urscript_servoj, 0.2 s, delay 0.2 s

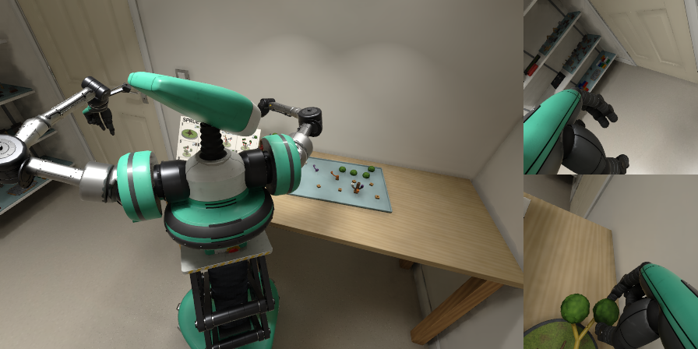R joints 104 47 -107 67 -70 45 162, 663 -270 134, -1 0 -100, 85 52 -1, 17, tips 15 25 124, 15 70 125, 6 45 64, -10 42 57, -22 41 52. L joints -8 110 36 115 81 -84 67, 475 369 331, 0 0 -100, -85 -53 0, 45, tips 15 -16 124, 24 -76 125, 6 -77 125, -10 -40 66, -21 -39 59. Torso joints 243. Base. Camera -538 44 835, 74 -24 -63, -28 -96 3
servoj([1.8148, 0.8166, -1.8678, 1.1712, -1.2272, 0.7894, 2.8313]) # right
rq_move(210) # right
set_thumb([0.015, 0.025, 0.124]) # right
set_index([0.015, 0.070, 0.125]) # right
set_middle([0.006, 0.045, 0.064]) # right
set_ring([-0.010, 0.042, 0.057]) # right
set_little([-0.022, 0.041, 0.052]) # right
servoj([-0.1436, 1.9159, 0.6232, 2.0029, 1.4202, -1.4624, 1.1638]) # left
rq_move(134) # left
set_thumb([0.015, -0.016, 0.124]) # left
set_index([0.024, -0.076, 0.125]) # left
set_middle([0.006, -0.077, 0.125]) # left
set_ring([-0.010, -0.040, 0.066]) # left
set_little([-0.021, -0.039, 0.059]) # left
set_torso([0.243])
set_base([0.000, 0.000, 0.0000])

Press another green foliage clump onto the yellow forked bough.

servoj([1.7976, 0.8150, -1.8684, 1.1675, -1.2276, 0.7729, 2.8251]) # right
rq_move(250) # right
set_thumb([0.016, 0.039, 0.121]) # right
set_index([0.017, 0.056, 0.122]) # right
set_middle([0.006, 0.045, 0.063]) # right
set_ring([-0.010, 0.043, 0.056]) # right
set_little([-0.021, 0.042, 0.051]) # right
